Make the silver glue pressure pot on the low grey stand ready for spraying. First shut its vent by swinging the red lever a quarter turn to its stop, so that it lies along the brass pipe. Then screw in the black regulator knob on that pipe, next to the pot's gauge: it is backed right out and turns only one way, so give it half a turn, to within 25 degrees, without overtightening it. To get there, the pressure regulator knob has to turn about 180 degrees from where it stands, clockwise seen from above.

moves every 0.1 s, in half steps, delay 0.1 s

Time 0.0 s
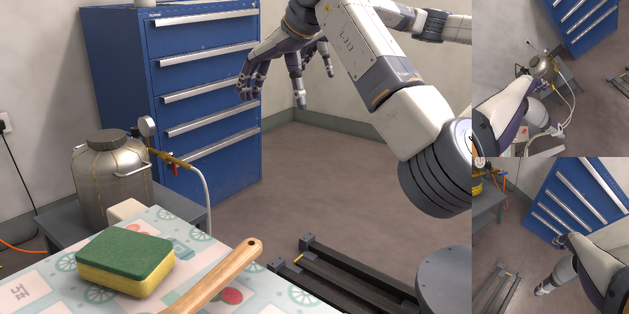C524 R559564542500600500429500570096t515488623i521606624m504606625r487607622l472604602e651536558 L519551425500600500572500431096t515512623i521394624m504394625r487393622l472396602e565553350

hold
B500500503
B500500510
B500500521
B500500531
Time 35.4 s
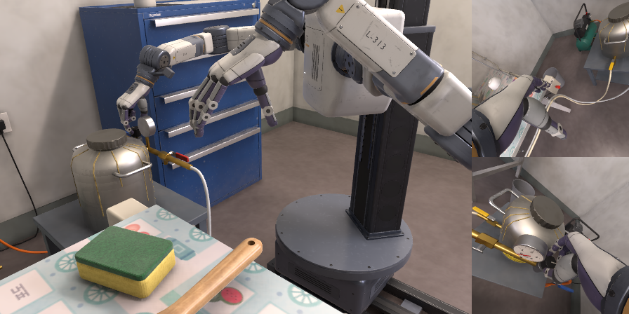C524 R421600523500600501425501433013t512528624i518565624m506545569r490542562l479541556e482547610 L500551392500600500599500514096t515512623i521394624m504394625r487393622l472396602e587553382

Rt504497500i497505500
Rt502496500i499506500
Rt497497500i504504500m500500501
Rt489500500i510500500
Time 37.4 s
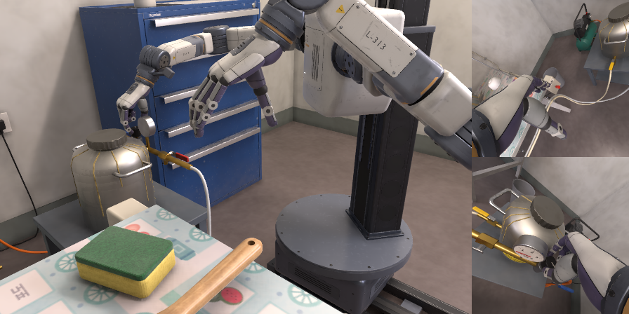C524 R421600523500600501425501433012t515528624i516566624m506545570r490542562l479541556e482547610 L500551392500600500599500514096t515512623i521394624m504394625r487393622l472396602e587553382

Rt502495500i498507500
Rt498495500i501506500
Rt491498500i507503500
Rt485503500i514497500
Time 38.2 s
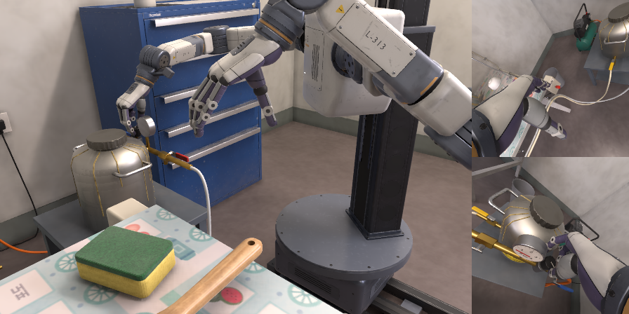C524 R421600523500600501425501434007t498532624i533563625m506545570r490542562l479541556e482547610 L500551392500600500599500514096t515512623i521394624m504394625r487393622l472396602e587553382

Rt508511499i493490497
Rt509507500i495495499
hold
Rt509505499i496497498
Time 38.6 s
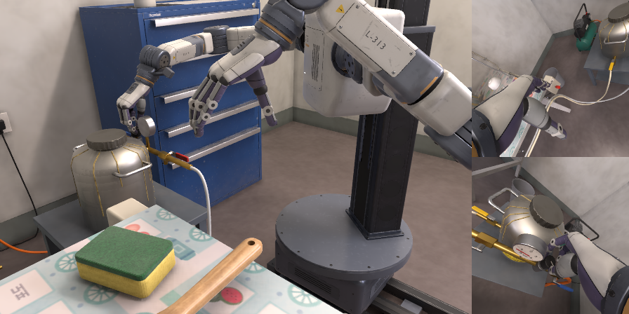C524 R421600524500600501425501434002t500535624i529558624m506545570r490542562l479541556e482547610 L500551392500600500599500514096t515512623i521394624m504394625r487393622l472396602e587553382

Rt511505499i496498498
Rt511505499i495498498
Rt512506498i495498498
Rt511507498i495497499
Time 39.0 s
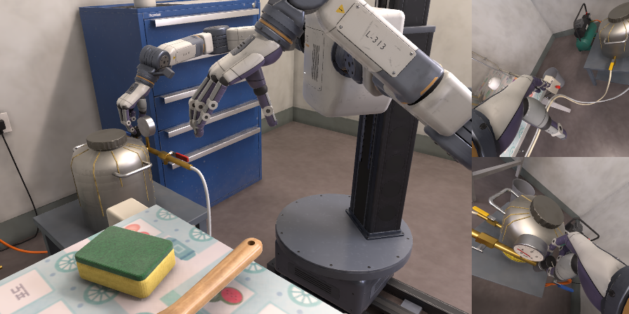C524 R421600523500600501425501433007t504531624i525561624m506545570r490542562l479541556e482547610 L500551392500600500599500514096t515512623i521394624m504394625r487393622l472396602e587553382

Rt510508498i495496499
Rt509509498
Rt503498500i498505500
Rt501496500i500507500
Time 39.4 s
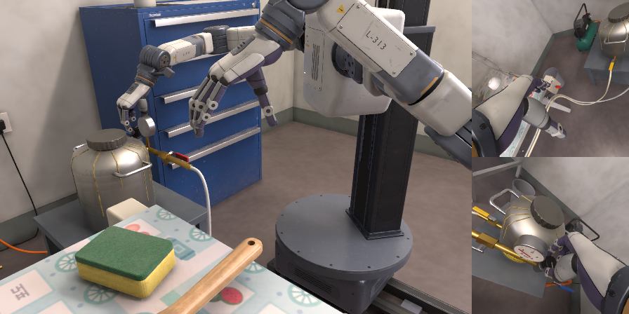C524 R421600523500600501425501433010t511529624i520564624m506545570r490542562l479541556e482547610 L500551392500600500599500514096t515512623i521394624m504394625r487393622l472396602e587553382

Rt499496499i501507500
Rt495498499i504503500
Rt491502500i508498500
Rt489506500i511494500
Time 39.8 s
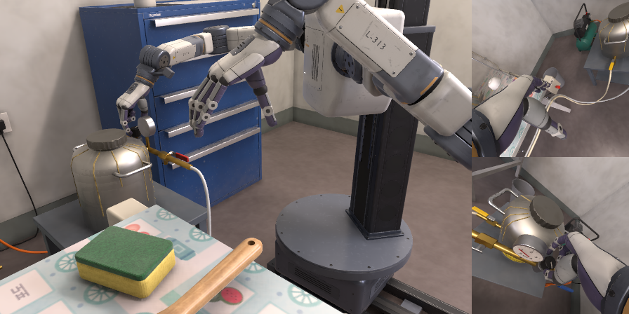C524 R421600523500600501425501434017t506525624i525570624m506545570r490542562l479541556e482547610 L500551392500600500599500514096t515512623i521394624m504394625r487393622l472396602e587553382

Rt490507500i509493500
Rt496508500i503493500
Rt503509500i497492499
Rt509511499i494490498
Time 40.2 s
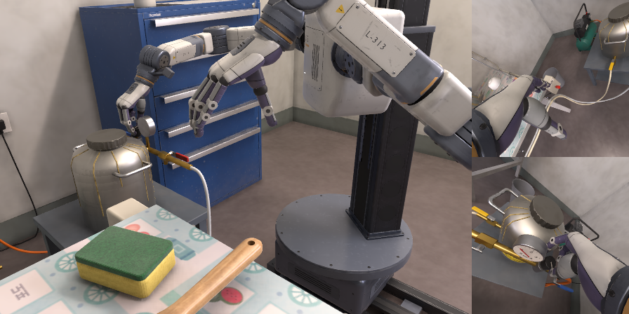C524 R421600523500600501425501434007t497532624i533562624m506545570r490542562l479541556e482547610 L500551392500600500599500514096t515512623i521394624m504394625r487393622l472396602e587553382

Rt511508500i495493498
Ri497496499
hold
Ri497497499
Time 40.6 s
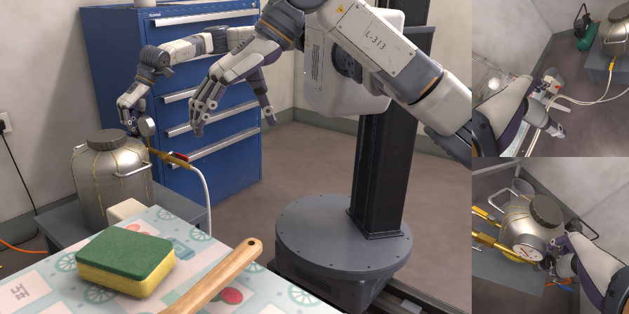C524 R421600524500600501425501434004t500533624i529558624m506545570r490542562l479541556e482547610 L500551392500600500599500514096t515512623i521394624m504394625r487393622l472396602e587553382

Rt509507499
Rt510507499i497497498
Ri497497498
hold
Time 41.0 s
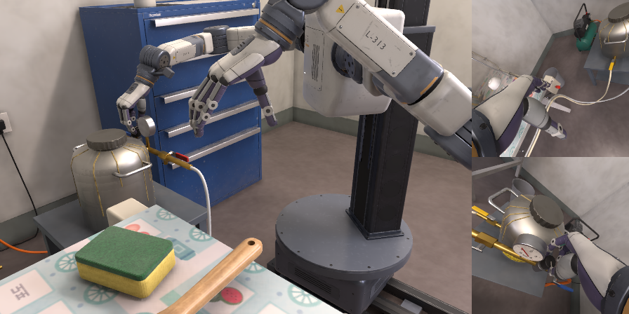C524 R421600524500600501425501434005t500532624i528560624m506545570r490542562l479541556e482547610 L500551392500600500599500514096t515512623i521394624m504394625r487393622l472396602e587553382

Ri497496499
Rt502501500i500503501
Rt500499500i502505501
Rt499498500i504506500
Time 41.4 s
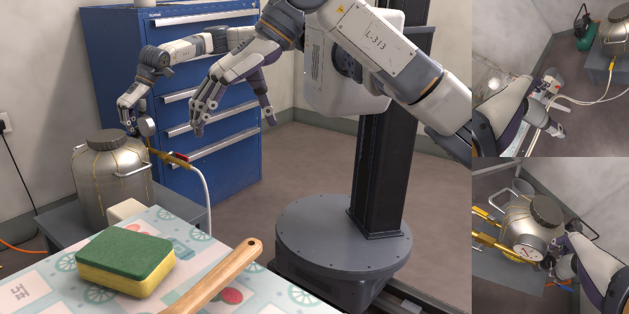C524 R421600524500600501425501434008t501531624i527562624m506545570r490542562l479541556e482547610 L500551392500600500599500514096t515512623i521394624m504394625r487393622l472396602e587553382

hold
Rt498501500i503501500
Rt498503500i503498500
Rt497504500i503497500
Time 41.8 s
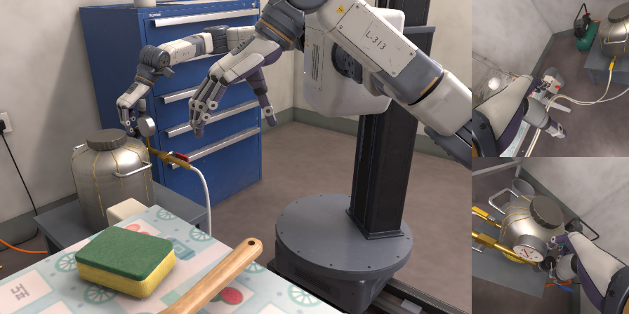C524 R421600523500600501425501434011t498529624i532567624m506545570r490542562l479541556e482547610 L500551392500600500599500514096t515512623i521394624m504394625r487393622l472396602e587553382

Rt500504500i501496500
Rt504506500i498494499
Rt508509499i494491498
Rt509510499i493491498
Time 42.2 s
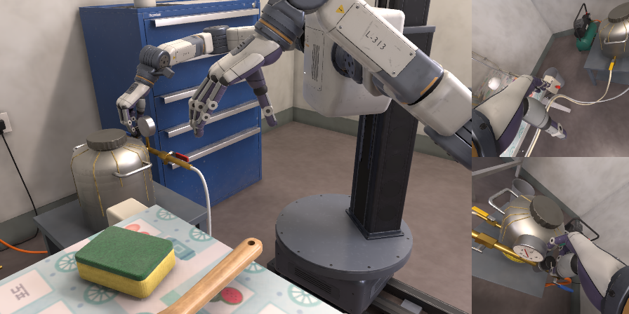C524 R421600524500600501425501434002t499534624i531559623m506545570r490542562l479541556e482547610 L499551392500600500599500514096t515512623i521394624m504394625r487393622l472396602e587553382

Rt509506500i496496499
hold
hold
hold
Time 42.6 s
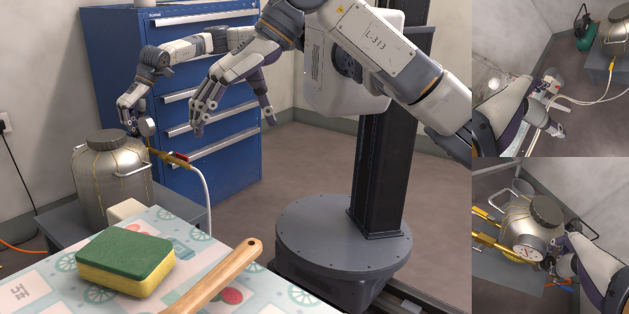C524 R421600524500600501425501434002t500534624i529558624m506545570r490542562l479541556e482547610 L499551392500600500599500514096t515512623i521394624m504394625r487393622l472396602e587553382

Rt508506500
hold
Ri497497499
hold
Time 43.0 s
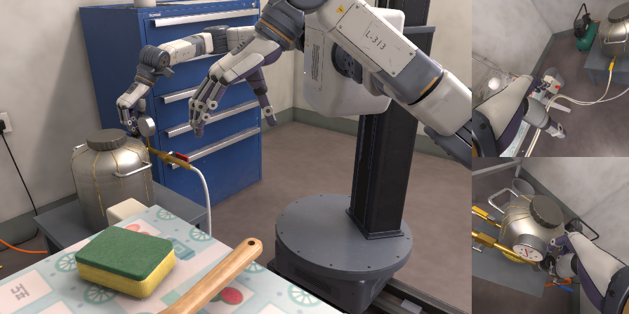C524 R421600524500600501425501434002t500534624i529558624m506545570r490542562l479541556e482547610 L500551392500600500599500514096t515512623i521394624m504394625r487393622l472396602e587553382

Rt509506500
Rt506506499i499497499
Rt501501500i502502500
Rt498497500i505506501
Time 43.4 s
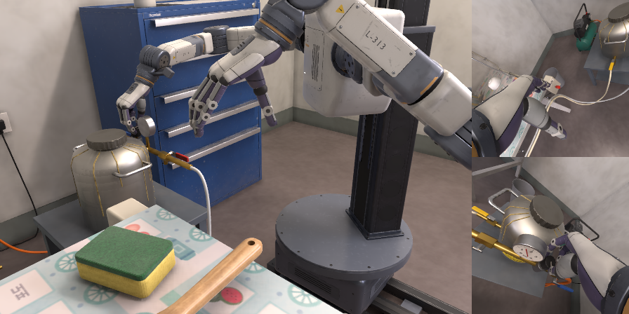C524 R421600523500600501425501433003t500534624i528559624m506545570r490542562l479541556e482547610 L499551392500600500599500514096t515512623i521394624m504394625r487393622l472396602e587553382

Rt499496500i503507500
Rt505493500i498508500
Rt511492500i490507500
Rt515494500i487506500
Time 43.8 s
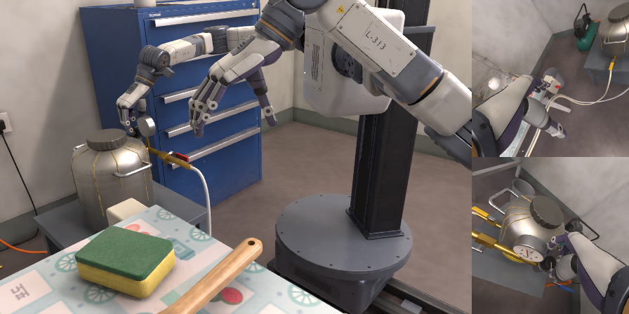C524 R421600523500600501425501434015t503527624i527569624m506545570r490542562l479541556e482547610 L500551392500600500599500514096t515512623i521394624m504394625r487393622l472396602e587553382

Rt499501500i501500500
Rt500500501i499500501m500499502r500500501
Rt505497500i495500501m500499504r500500502l500500502
Rm500499504
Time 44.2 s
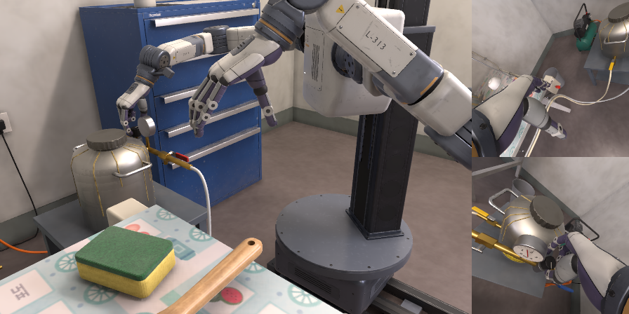C524 R421600523500600501425501434017t507525625i523571625m506544571r490542562l479540556e482547610 L500551392500600500599500514096t515512623i521394624m504394625r487393622l472396602e587553382

Rr500500502
Rt502502500i497500500r500498503l500499502
Rt501505500i498496500
Rr500499501
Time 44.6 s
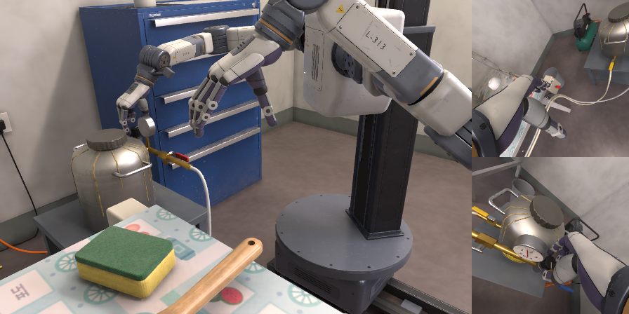C524 R421600523500600501425501434019t515524624i516572625m506543574r490540566l479540559e482547610 L500551392500600500599500514096t515512623i521394624m504394625r487393622l472396602e587553382

Rt500504500i500495500
Rt500499500i500495500
Rt500499500i500499500
Rt500505499i500495499m500500499r500500499
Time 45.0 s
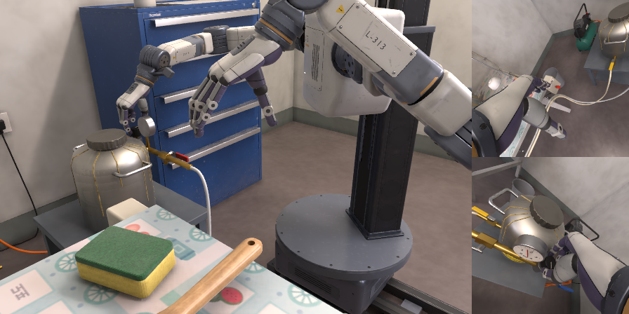C524 R421600523500600501425501434015t515525624i515567626m507543574r490540566l479539559e482547610 L500551392500600500599500514096t515512623i521394624m504394625r487393622l472396602e587553382

Rm500500497r500500497l500500498
Ri501495499
Ri501495499m500500497r500500497l500500497
Rm500500497r500501498
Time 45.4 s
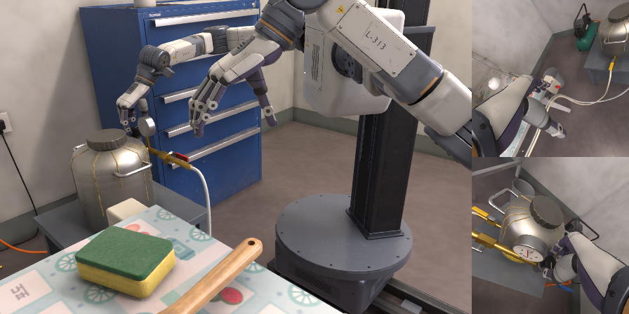C524 R421600523500600501425501434013t515527624i515567626m507544571r490540563l479539557e482547610 L500551392500600500599500514096t515512623i521394624m504394625r487393622l472396602e587553382

Rr500501498l500501498
Rm500500498
hold
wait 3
Rt501505499i501494498m500500499r500501499l501500499
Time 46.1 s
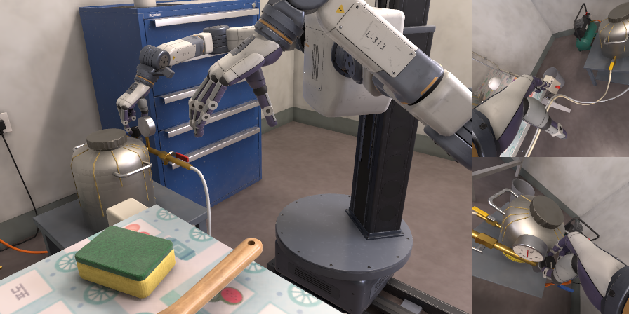C524 R421600523500600501425501434013t515527624i515567626m507544568r490541561l478540555e482547610 L500551392500600500599500514096t515512623i521394624m504394625r487393622l472396602e587553382

Rt501506499r500501498
Rl500500499
Ri500494499m500500499
hold
Ri500493499
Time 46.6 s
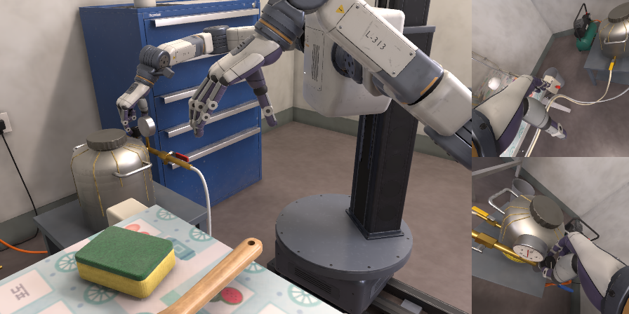C524 R421600523500600501425501434013t515527624i515567626m507544566r490542559l478540553e482547610 L500551392500600500599500514096t515512623i521394624m504394625r487393622l472396602e587553382

Rm500501499l500500499
Ri501493498r500500499
Rt500507498
Rt501510498i502490498
Rt500503499i500497499m500500501r500500502l500500501
Rt500495500i499505500m500500503r500500503l500500502
Rt498495500i502505500l500499503
Rt492498500i508502500m500500503r500500502
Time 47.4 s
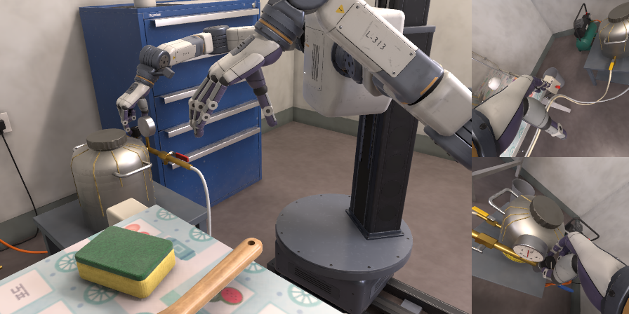C524 R421600523500600501425501434017t515525624i515569625m507544568r490542561l478540554e482547610 L500551392500600500599500514096t515512623i521394624m504394625r487393622l472396602e587553382

Rt486503500i514497500m500500502r500499502
Rt484507500i514493500m500500502l501500501
Rt490508500i509492500r500500502l501500501
Rt499509500i501492499m500500502l500500501
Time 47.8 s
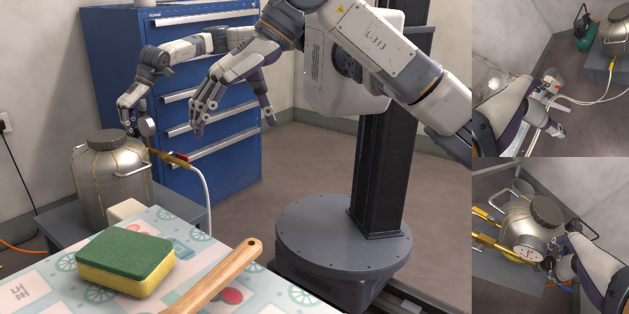C524 R421600523500600501425501434011t497529624i532564626m507544571r490541563l479539557e482547610 L500551392500600500599500514096t515512623i521394624m504394625r487393622l472396602e587553382

Rt506510499i495490498l500500501
Rt509511499i494490498r500500501
Rt509506500i496494499
Rt509505500i496496499l500500501
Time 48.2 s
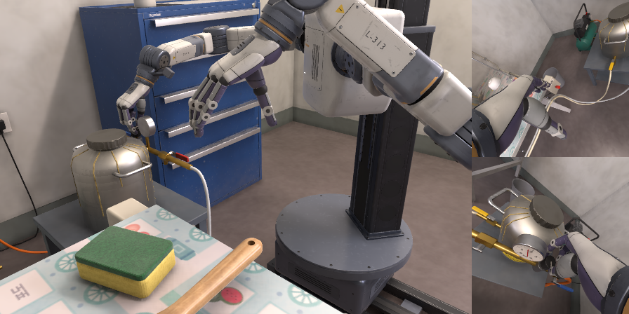C524 R421600523500600501425501434002t499534624i528558625m507544572r490541565l479539558e482547610 L499551392500600500599500514096t515512623i521394624m504394625r487393622l472396602e587553382

Rt510505500i495496498
Rt511504499i495497498m500500501
Rt512505499i494496498r500500501
Rt513506498i494496498
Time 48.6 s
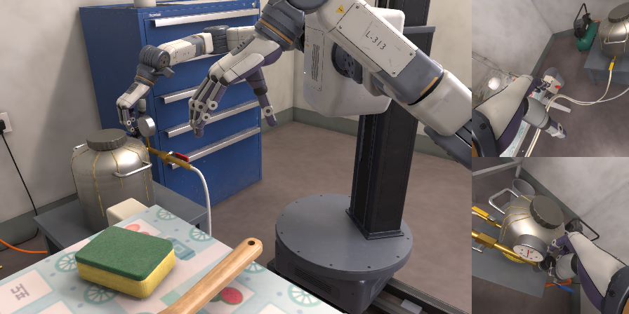C524 R421600523500600500425501433007t503531624i525561625m507544573r490541565l478539558e482547610 L500551392500600500599500514096t515512623i521394624m504394625r487393622l472396602e587553382

Rt513508498i494495498
Ri495494498
Rt509509498i496493498
Rt504498500i497503500
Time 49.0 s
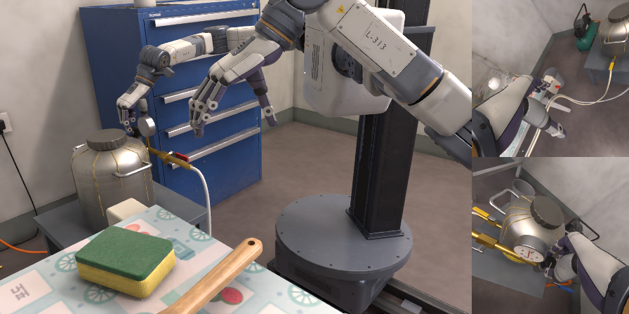C524 R421600523500600500426500433011t513528625i517565626m507544573r490541566l478539558e482547610 L500551392500600500599500514096t515512623i521394624m504394625r487393622l472396602e587553382

Rt502495500i498506500
Rt499495500
Rt494497500i505503500
Rt488501500i512499500
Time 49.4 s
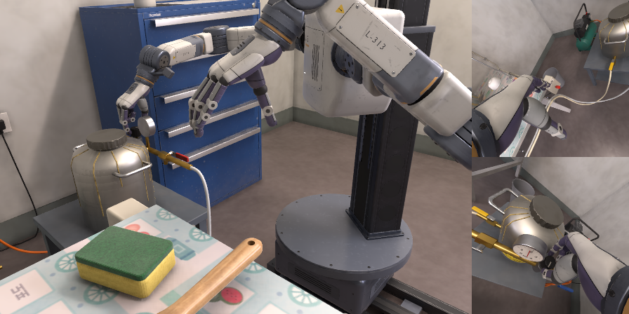C524 R421600523500600501425501434019t514524625i515570626m507544573r490541566l478539558e482547610 L499551392500600500599500514096t515512623i521394624m504394625r487393622l472396602e587553382

Rt485506500i515494500
Rt487508500i512492500
Rt495509499i504492499
Rt503510499i497491498
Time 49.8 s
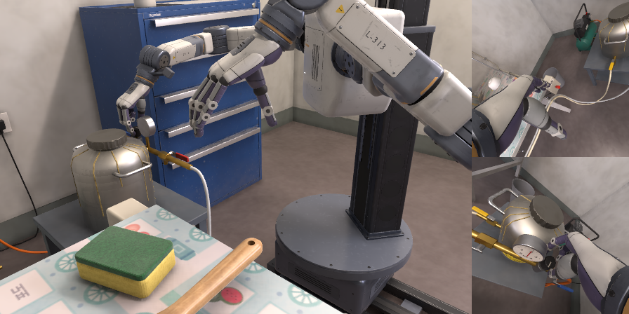C524 R421600523500600501425501434010t497529625i532564626m507544573r490541566l478539558e482547610 L499551392500600500599500514096t515512623i521394624m504394625r487393622l472396602e587553382

Rt508511499i494490498
Rt510507500i495493499
hold
Rt509505500i496496498
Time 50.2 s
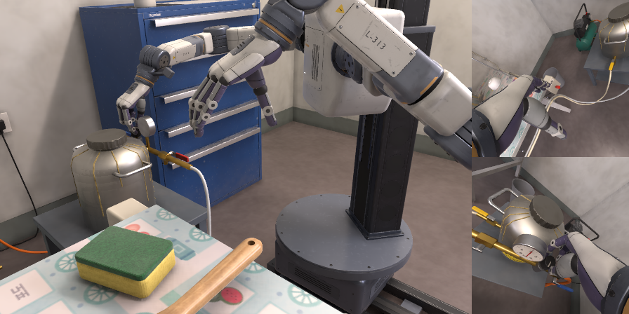C524 R421600523500600501425501434002t499534624i528558625m507544573r490541566l478539558e482547610 L499551392500600500599500514096t515512623i521394624m504394625r487393622l472396602e587553382

Rt510505500
Rt510505500i496496498
Rt510505499i496496498
Rt510505499i496496498
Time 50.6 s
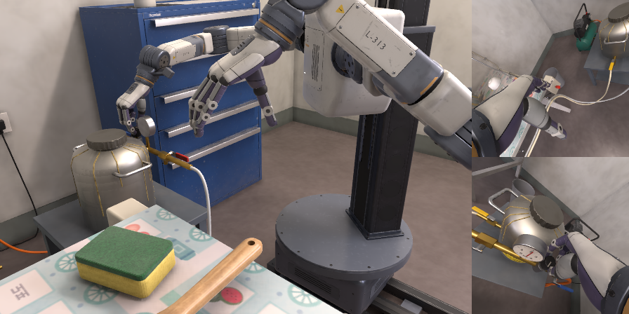C524 R421600523500600501425501433005t501532624i526560625m507544573r490541566l478539558e482547610 L500551392500600500599500514096t515512623i521394624m504394625r487393622l472396602e587553382

Rt511506499
Ri497495498
Rt502499500i499503500
Rt501496500i501506500
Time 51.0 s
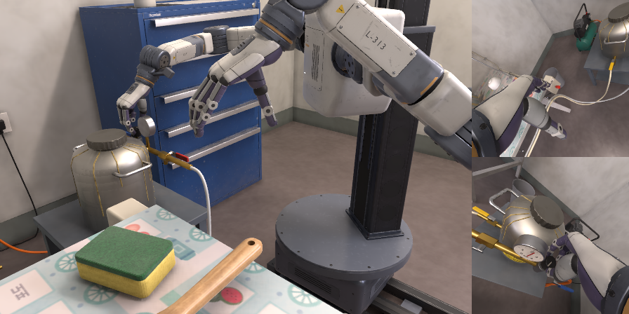C524 R421600523500600501425501433009t505530624i523562625m507544573r490541566l478539558e482547610 L500551392500600500599500514096t515512623i521394624m504394625r487393622l472396602e587553382

Rt499496500i502506500
Rt498498500i503503501
Rt495501500i505500501
Rt493504500i506496500
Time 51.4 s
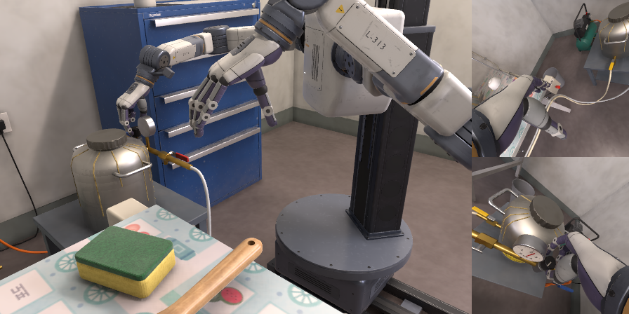C524 R421600523500600501425501434016t503526624i526568626m507544573r490541566l478539558e482547610 L500551392500600500599500514096t515512623i521394624m504394625r487393622l472396602e587553382

Rt494505500i506495500
Rt498506500i503495500
Rt503507500i498493499
Rt507510500i494490498
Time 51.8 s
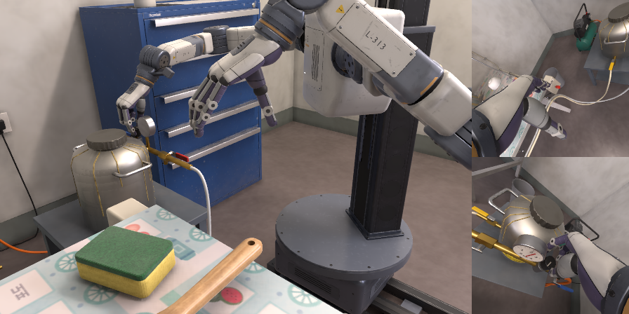C524 R421600523500600501425501434007t497531624i533562626m507544573r490541566l478539558e482547610 L500551392500600500599500514096t515512623i521394624m504394625r487393622l472396602e587553382

Rt509511499i494490497
Rt509507500i496495499
hold
hold
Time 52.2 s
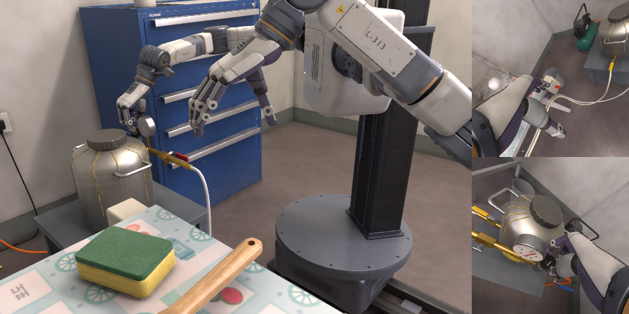C524 R421600524500600501425501434004t499532625i528558625m507544573r490541566l478539558e482547610 L500551392500600500599500514096t515512623i521394624m504394625r487393622l472396602e587553382

Rt509507500i497496498
hold
Ri497496498
Rt509507499
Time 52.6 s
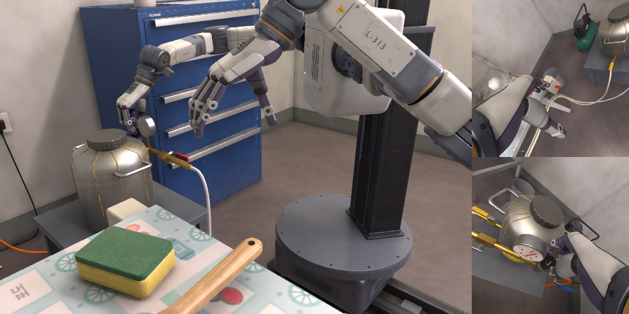C524 R421600523500600501425501433005t500532625i527559625m507544573r490541566l478539558e482547610 L500551392500600500599500514096t515512623i521394624m504394625r487393622l472396602e587553382

hold
hold
Rt500499500i502504500
Rt498498500i504506500
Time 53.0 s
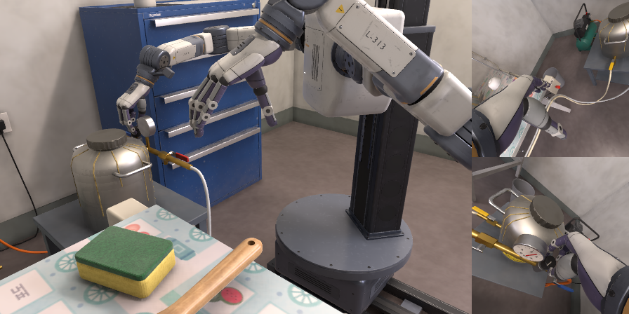C524 R421600523500600501425501433007t500531624i527560625m507544573r490541566l478539558e482547610 L500551392500600500599500514096t515512623i521394624m504394625r487393622l472396602e587553382

hold
Rt498500500i503502500
Rt498501500i502499500
Rt498502500i502498500
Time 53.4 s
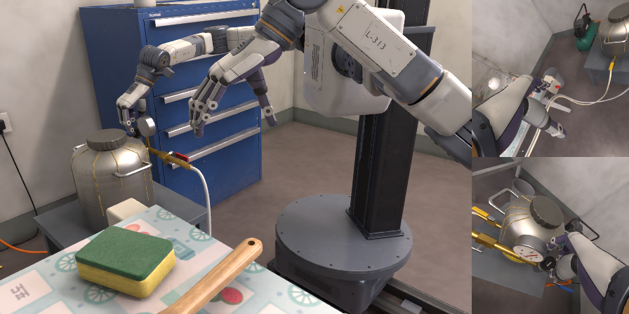C524 R421600523500600501425500434010t498529624i531565625m507544573r490541566l478539558e482547610 L500551392500600500599500514096t515512623i521394624m504394625r487393622l472396602e587553382

Rt500503500i501498500
Rt502505500i498496500
Rt507508500i495492499
Rt509510499i494490498
